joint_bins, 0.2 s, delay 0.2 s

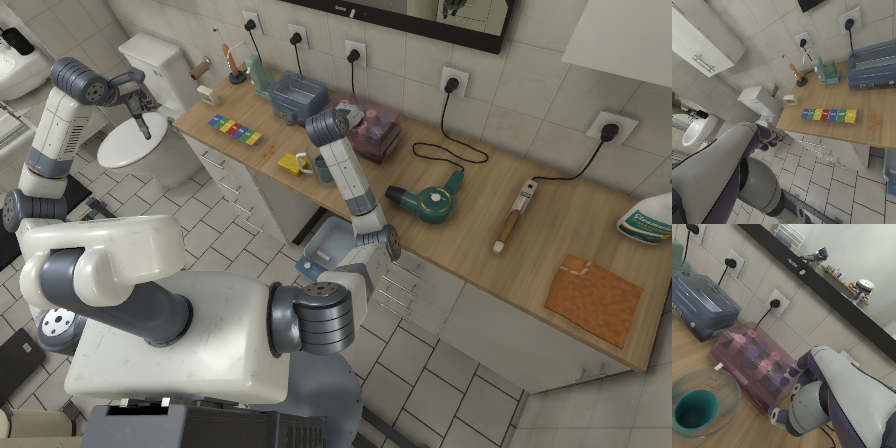R joints 45 19 -14 110 3 -104 30, 628 -261 1060, 24 -5 -97, 91 -33 25, 17, tips 15 24 125, 15 69 126, 6 43 74, -10 41 66, -21 39 60. L joints 90 42 -55 93 59 -104 49, 615 253 1189, 0 0 -100, -98 -20 0, 96, tips 15 12 123, 21 -106 124, 4 -106 125, -13 -107 122, -28 -104 102. Torso joints 686. Base. Camera -94 -319 1756, 52 11 -85, -1 -99 -13

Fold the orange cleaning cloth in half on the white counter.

119 133 154 132 136 124 135 45 128 128 128 128 128 128 128 128 128 128 128 128 128 128 128 128 128 128 128 128 128 128 255 128 128 128 128 128 128 128 128 128 128 128 128 128 128 128 128 128 128 128
